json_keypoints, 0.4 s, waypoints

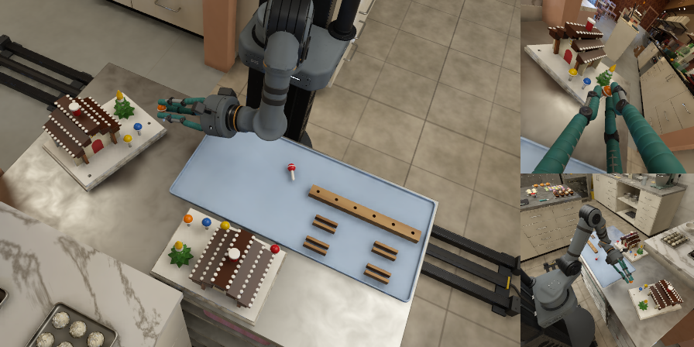R 477 -131 120, 4 -94 -34, -22 -34 91, 22. Base. Camera 1060 332 1008, -50 -16 -85, -43 90 8
{"arm": {"points": [471.8, -18.8, 160.7, 481.7, -124.0, 100.1, 472.4, -138.7, 138.9]}, "base": [0.0, 0.0, 0.000]}

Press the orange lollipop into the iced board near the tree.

{"arm": {"points": [476.0, -39.8, 147.4, 477.4, -151.2, 100.1, 474.6, -159.8, 131.5]}}
